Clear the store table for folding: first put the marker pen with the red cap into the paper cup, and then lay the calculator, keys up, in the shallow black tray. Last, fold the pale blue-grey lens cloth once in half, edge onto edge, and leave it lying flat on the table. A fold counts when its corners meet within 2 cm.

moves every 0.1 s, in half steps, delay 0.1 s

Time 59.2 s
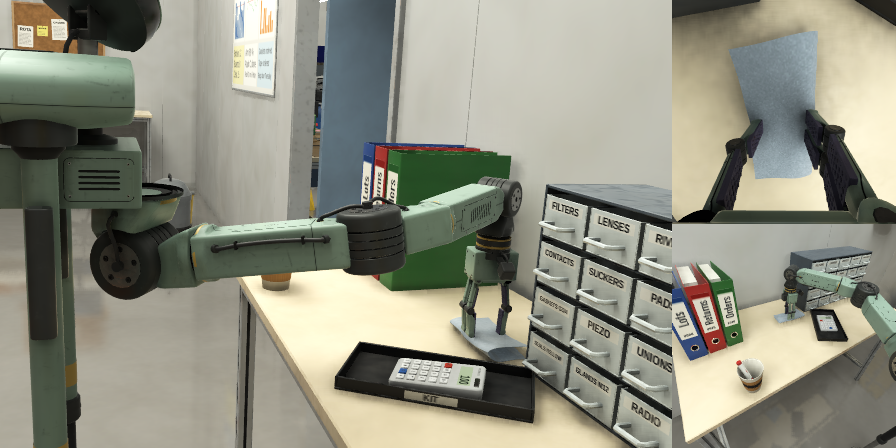C511 R578608563500600500401500484061e517555497

R499484502
R500494500500500500518
R501502498
R501506498500500500522
R500508500
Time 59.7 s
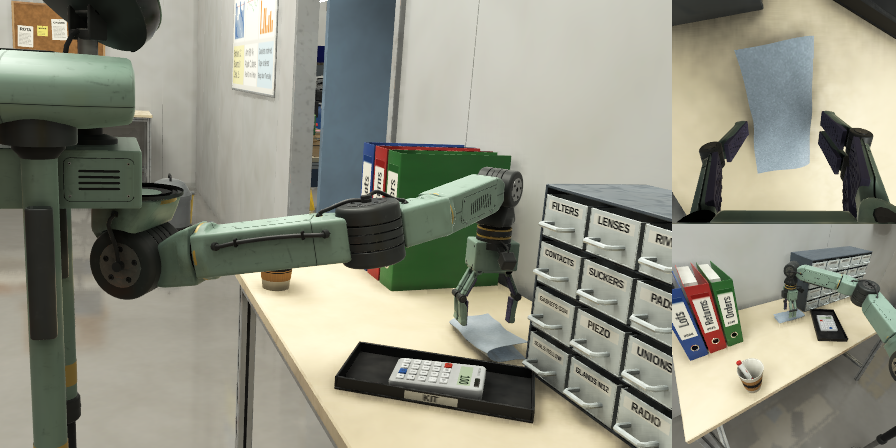C511 R578606563500600500401500484094e517554497

R500510500
hold
hold
hold
R500512503502498494497
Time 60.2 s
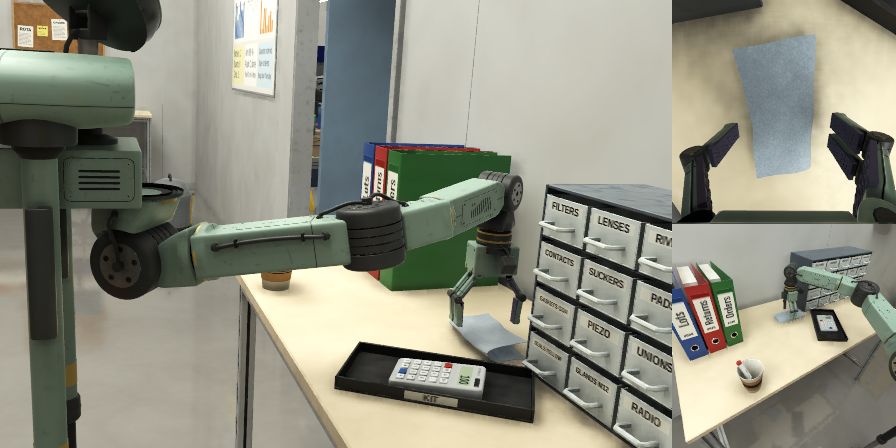C511 R578607563500600500401500484105e517555497

R501524506502494490492
R500530503501496491500
R503528500500500497490
R501518498500500500500
R500508500500500500485
